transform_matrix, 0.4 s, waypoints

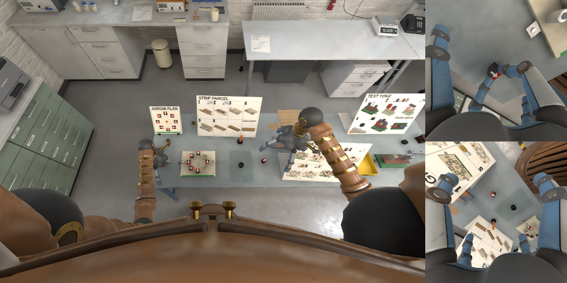R 461 -365 296, 0 0 -100, 0 100 0, 195, tips 0 -110 179, 109 0 179, 0 109 179, -109 0 179. L 469 336 33, 0 0 -100, 5 -100 0, 18, tips 0 19 177, 124 0 174, 0 -19 178, -124 0 173. Base. Head 0 63. Camera 98 -2 1105, 45 0 -89, 0 -100 0
right matrix: -1.000 0.001 -0.002 0.461 0.001 1.000 0.002 -0.365 0.002 0.002 -1.000 0.296; gripper: 0.195; thumb: 0.000 -0.110 0.179; index: 0.109 0.000 0.179; middle: 0.000 0.109 0.179; ring: -0.109 0.000 0.179
left matrix: 0.999 0.053 -0.002 0.469 0.053 -0.999 -0.005 0.336 -0.003 0.004 -1.000 0.033; gripper: 0.018; thumb: 0.000 0.019 0.177; index: 0.124 0.000 0.174; middle: 0.000 -0.019 0.178; ring: -0.124 0.000 0.173
base: 0.000 0.000 0.000
head: -0.001 1.100

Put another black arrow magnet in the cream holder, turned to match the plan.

right matrix: -1.000 0.001 -0.001 0.461 0.001 1.000 0.001 -0.365 0.001 0.001 -1.000 0.296
left matrix: 0.998 0.065 -0.004 0.469 0.065 -0.998 0.001 0.336 -0.004 -0.001 -1.000 0.047; gripper: 0.004; thumb: 0.000 -0.009 0.159; index: 0.122 0.000 0.175; middle: 0.000 0.021 0.148; ring: -0.118 0.000 0.177
base: 0.000 0.000 -0.001
head: -0.010 1.100
